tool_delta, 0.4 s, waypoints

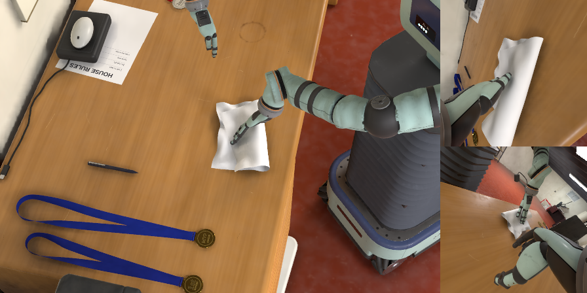R -114 1413 1128, 0 100 -1, 28 -1 -96, 39, tips 13 4 105, 12 74 105, 6 37 62. L 28 1473 846, 27 87 -41, 93 -35 -14, 24, tips 47 -87 63, 23 -120 81, 4 -127 88. Camera 2253, -5 87 49, 100 6 0

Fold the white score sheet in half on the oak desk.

R500500500500500500501t500500500i500500500m500500500 L489512475503495500499t500500500i500500500m500497496
